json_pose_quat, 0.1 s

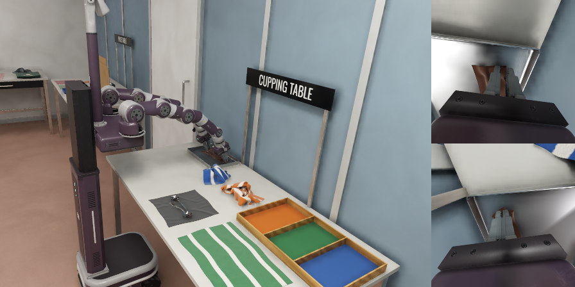R 694 -137 23, 39 -1 -92, -92 1 -39, 3. L 695 83 28, 39 -1 -92, 92 -2 39, 16. Base. Camera -451 -1715 885, 52 77 -36, 84 -54 6
{"right": {"position": [0.694, -0.137, 0.023], "rotation": [0.140, -0.688, 0.697, -0.143], "gripper": 0.003}, "left": {"position": [0.695, 0.083, 0.028], "rotation": [0.144, 0.699, 0.687, 0.139], "gripper": 0.016}, "base": [0.000, 0.000, 0.000]}

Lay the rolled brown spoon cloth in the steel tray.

{"right": {"position": [0.693, -0.137, 0.023], "gripper": 0.000}, "left": {"position": [0.687, 0.082, 0.042], "rotation": [0.143, 0.699, 0.686, 0.139]}}
